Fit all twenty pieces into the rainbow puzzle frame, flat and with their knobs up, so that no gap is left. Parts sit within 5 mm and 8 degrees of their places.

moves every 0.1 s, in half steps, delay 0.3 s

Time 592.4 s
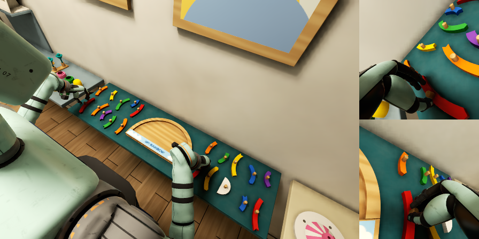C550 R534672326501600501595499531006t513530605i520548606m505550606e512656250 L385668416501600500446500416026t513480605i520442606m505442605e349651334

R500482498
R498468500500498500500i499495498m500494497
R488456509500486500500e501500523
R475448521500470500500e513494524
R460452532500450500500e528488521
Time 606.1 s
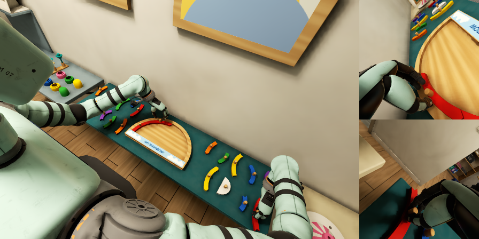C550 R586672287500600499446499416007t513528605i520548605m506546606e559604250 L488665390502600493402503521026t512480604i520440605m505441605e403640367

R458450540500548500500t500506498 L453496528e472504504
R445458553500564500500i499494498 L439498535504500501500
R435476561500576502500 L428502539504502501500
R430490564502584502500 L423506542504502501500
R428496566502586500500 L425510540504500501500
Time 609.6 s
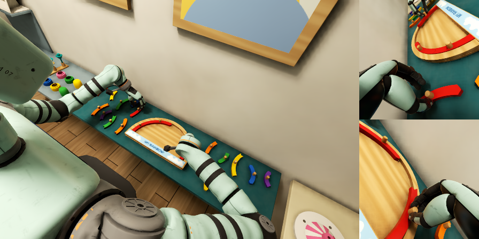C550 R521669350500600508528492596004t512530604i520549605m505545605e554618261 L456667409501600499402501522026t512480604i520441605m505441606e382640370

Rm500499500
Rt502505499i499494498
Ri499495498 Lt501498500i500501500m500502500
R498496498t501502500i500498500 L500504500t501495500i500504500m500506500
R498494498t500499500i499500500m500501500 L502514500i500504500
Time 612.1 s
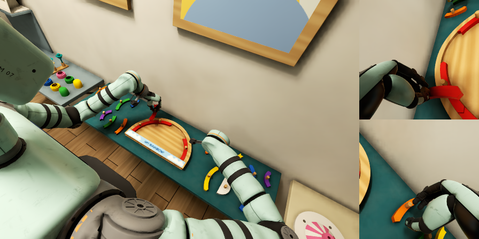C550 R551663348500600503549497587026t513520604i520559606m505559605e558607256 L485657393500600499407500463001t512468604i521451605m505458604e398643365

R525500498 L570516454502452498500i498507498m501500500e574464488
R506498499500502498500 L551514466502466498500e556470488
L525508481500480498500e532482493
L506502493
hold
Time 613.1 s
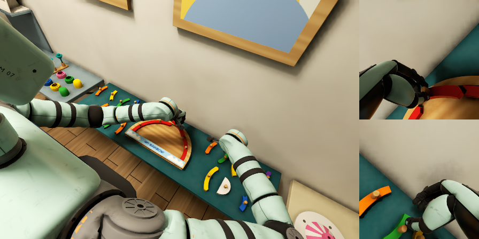C550 R566663346500600501560499580026t513520604i520559606m505559605e559605255 L513661377503600500447501415001t512469604i521451606m505458604e426634360

L496512501t502496499i498506498m500498501
L495508503500500498500
L493502505500498498500
L491500504500498500500
L495500503503498503500
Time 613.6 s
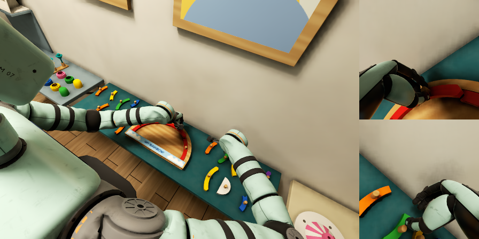C550 R566663346500600501560499580026t513520604i520559606m505559605e559605255 L513666378514599493459500409002t513469604i521450606m505458605e422638357

L500502500509498506500
L503504495510500509500
L504506493508500508500
L501504494505500505500
L498502500
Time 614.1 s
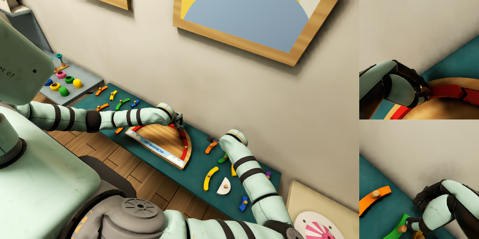C550 R566663346500600501560499580026t513520604i520559606m505559605e559605255 L512668378511599498460502408003t513469604i520450606m505456605e423638357

hold
L498500500m500501500
Lt503494498i499507498
Lt503493497m500501499
Lt502494498i499505498
L498498500t501498500i499501500m500499500
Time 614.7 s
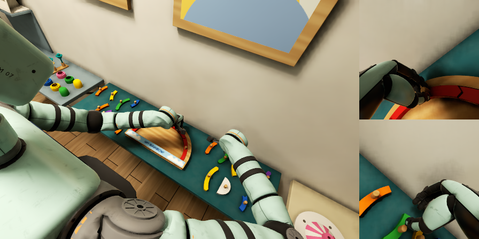C550 R566663346500600501560499580026t513520604i520559606m505559605e559605255 L513669378508600501460504408003t513469604i521451606m505457605e425637356

Lt500501500i499499500
L498496500t500501500i500498500m500498501
Lt500502500i500498500m500497501
Lt500502500i500498500m500497500
Lt500505500i500495500m500493500
Lt500509500i500492500m500487500
L496490499t500507500i500494499m500489500
L498478500
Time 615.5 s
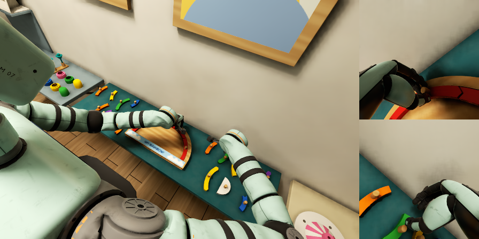C550 R566663346500600501560499580026t513520604i520559606m505559605e559605255 L513669378508600501460504408008t513472604i520448606m505454605e425637356

L498466500e506490508
L493464503
L486468507
L472478514500502500500
L456490523e463510520
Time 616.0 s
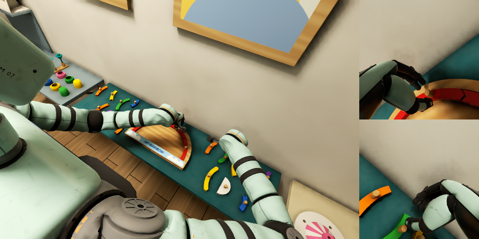C550 R566663346500600501560499580026t513520604i520559606m505559605e559605255 L513666378508600501460504408025t512480604i520441605m505442605e425637357

L437496535500504502500e445508535
L419498549500506502500e428510539
L403496558500506502500e411512537
L392496559502506502500e402508535
L390496561502506502500e399500530
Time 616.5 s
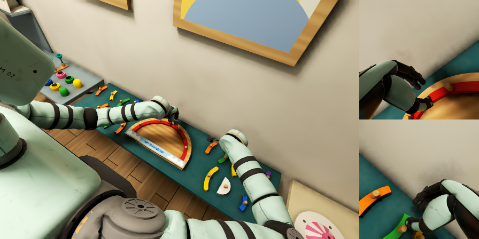C550 R566663346500600501560499580026t513520604i520559606m505559605e559605255 L503661383508600501458504409026t512480604i520441605m505441605e417638361

L392496561500506502500e400492526
L391496563499506504500e400486524
L391496563499506504500e401478520
L389496563500506502500
L385496564502506502500
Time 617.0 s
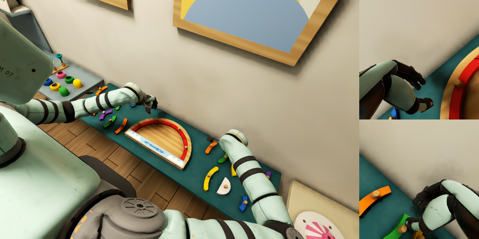C550 R566663346500600501560499580026t513520604i520559606m505559605e559604255 L475661400507600501452504412026t512480604i520441605m505441605e389640370

L382496565502506502500
L384496566500506502500
L386498566499506504500
L388500567499506504500
L392502568500506502500
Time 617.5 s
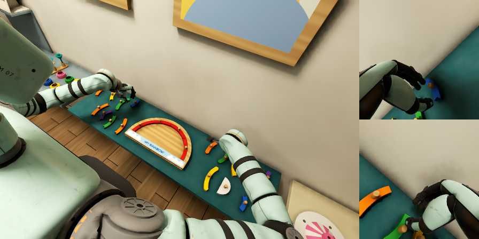C550 R566663346500600501560499580026t513520604i520559606m505559605e559605255 L447660416504600501448503415026t512480604i520441605m505441605e360632372

L395506566502506502500
R498496498 L400512559502506502500
L410518551
L430518537502502502500
L451516526502504502500
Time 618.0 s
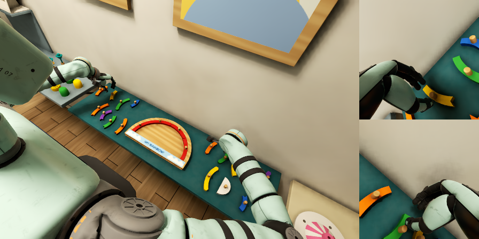C550 R566663346500600501560499580026t513520604i520559606m505559605e559605255 L416661435502600500442501418026t512480604i520441605m505441605e342620370

L476508513
hold
hold
hold
hold
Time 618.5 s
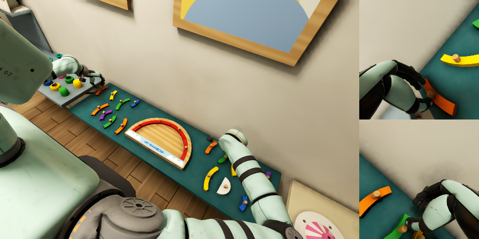C550 R566663346500600501560499580026t513520604i520559606m505559605e559605255 L396666447501600500439501421026t512480604i520441605m505441605e339618369

hold
hold
L503496497
hold
hold
hold
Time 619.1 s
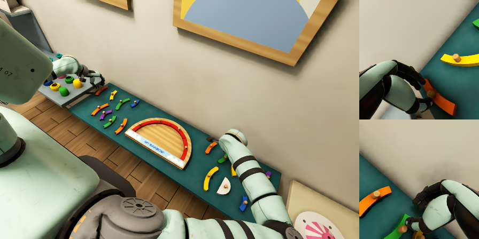C550 R566663346500600501560499580026t513520604i520559606m505559605e559605255 L396666447501600500439501421026t512480604i520441605m505441605e339618369

L498508498t500495500i500504500m500505500
L498518498
L498518498t500495500m500505500
L498514500t500496500i500504500m500505500
L498506500t500496500m500505500
L500500498t500496500i500504500m500505500
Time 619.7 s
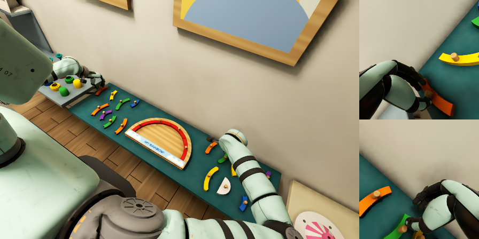C550 R566663346500600501560499580026t513520604i520559606m505559605e559605255 L397668446501600500439501421022t512478604i520443605m505444605e340619369

Lt500496500i500504500m500505500
L498496498t500496500i500504500m500505500
Lt500496500i500504500m500505500
L500492498t500498499i499500500m500501499
L500480498t501494498i499502499m500502498
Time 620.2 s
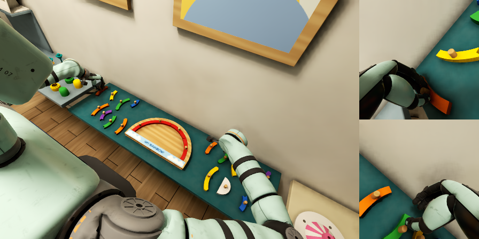C550 R566663346500600501560499580026t513520604i520559606m505559605e559605255 L397671447501600500439501421008t513471604i520449605m505452605e341621368

L503466497t501491497i499503499m500502498
L516456485500502500500t501492498e495490503
L532450468500506500500t500493498i499505498m500503499
L550450450500510500500i499506498
L566458437500512500500i499507498
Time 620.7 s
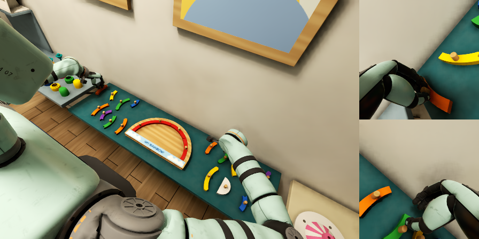C550 R566663346500600501560499580026t513520604i520559606m505559605e559605255 L397667447501600500439501421004t513469604i520450605m505455605e340619369

L577476423498514500500
L583490414498516500500
L587494415498516498500
L591494416498518498500e537532508
L593496415500518500500
